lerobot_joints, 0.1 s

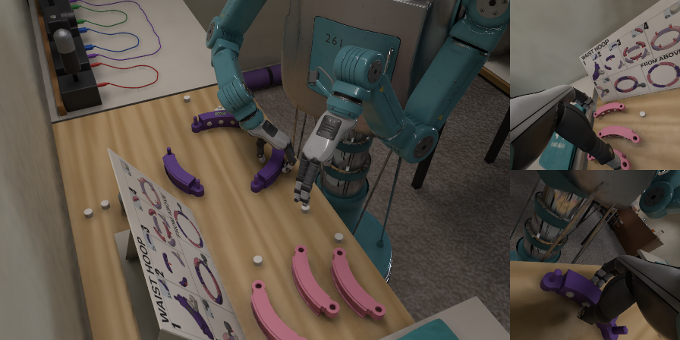R joints -3 35 -30 121 56 -74 -60, 233 -129 36, 0 0 -100, -12 99 0, 53, tips 15 13 125, 21 80 125, 4 81 126. L joints 29 -9 -29 123 -15 -114 20, 441 66 259, 0 0 -100, -100 1 0, 96, tips 15 11 123, 21 -105 125, 4 -105 125. Torso joints 355. Base. Camera 1038 282 897, -61 -36 -70, -51 86 0
{"right_j1.pos": -2.9, "right_j2.pos": 35.2, "right_j3.pos": -30.3, "right_j4.pos": 121.2, "right_j5.pos": 56.2, "right_j6.pos": -74.1, "right_j7.pos": -59.7, "right_grip.pos": 55, "right_thumb_x.pos": 15.1, "right_thumb_y.pos": 12.9, "right_thumb_z.pos": 124.5, "right_index_x.pos": 21.2, "right_index_y.pos": 80.2, "right_index_z.pos": 125.4, "right_middle_x.pos": 4.4, "right_middle_y.pos": 80.7, "right_middle_z.pos": 125.7, "left_j1.pos": 29.0, "left_j2.pos": -8.8, "left_j3.pos": -28.7, "left_j4.pos": 123.1, "left_j5.pos": -15.0, "left_j6.pos": -114.5, "left_j7.pos": 19.9, "left_grip.pos": 100, "left_thumb_x.pos": 15.2, "left_thumb_y.pos": 11.2, "left_thumb_z.pos": 123.4, "left_index_x.pos": 21.2, "left_index_y.pos": -104.5, "left_index_z.pos": 124.6, "left_middle_x.pos": 4.1, "left_middle_y.pos": -105.2, "left_middle_z.pos": 125.3, "t1.pos": 354.7, "forward.pos": 0.0, "left.pos": 0.0, "turn_left.pos": 0.0}

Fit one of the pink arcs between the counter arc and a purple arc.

{"right_j1.pos": -1.9, "right_j2.pos": 36.4, "right_j3.pos": -28.9, "right_j4.pos": 127.0, "right_j5.pos": 57.5, "right_j6.pos": -78.0, "right_j7.pos": -55.2, "right_grip.pos": 55, "right_thumb_x.pos": 15.2, "right_thumb_y.pos": 12.9, "right_thumb_z.pos": 124.5, "right_index_x.pos": 21.1, "right_index_y.pos": 80.4, "right_index_z.pos": 125.4, "right_middle_x.pos": 4.4, "right_middle_y.pos": 80.8, "right_middle_z.pos": 125.7, "left_j1.pos": 28.1, "left_j2.pos": -1.9, "left_j3.pos": -27.8, "left_j4.pos": 123.7, "left_j5.pos": -5.8, "left_j6.pos": -110.6, "left_j7.pos": 20.4, "left_grip.pos": 83, "left_thumb_x.pos": 15.2, "left_thumb_y.pos": 1.0, "left_thumb_z.pos": 124.1, "left_index_x.pos": 21.2, "left_index_y.pos": -92.5, "left_index_z.pos": 125.6, "left_middle_x.pos": 4.1, "left_middle_y.pos": -93.2, "left_middle_z.pos": 125.3, "t1.pos": 354.8, "forward.pos": 0.1, "left.pos": 0.0, "turn_left.pos": 0.0}
